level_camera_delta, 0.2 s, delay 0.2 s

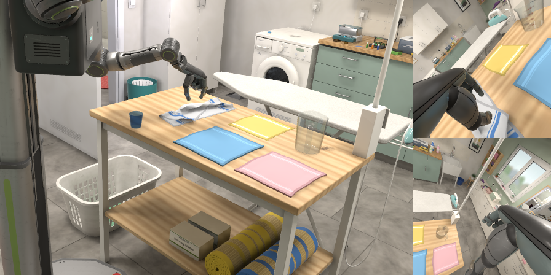R 243 -79 1460, 0 100 0, 100 0 7, 114, tips 18 -13 147, 25 124 148, 5 125 149, -15 125 145, -33 123 122. L -4 640 1872, 2 100 9, -88 6 -46, 26, tips 18 -25 148, 18 -86 149, 8 -52 89, -12 -48 79, -25 -46 71. Camera 1618, 3 41 91, 100 -7 0

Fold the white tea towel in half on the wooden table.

R500500500 L459508452491473500500t500500500i500500500m500500499r500500500l500500500
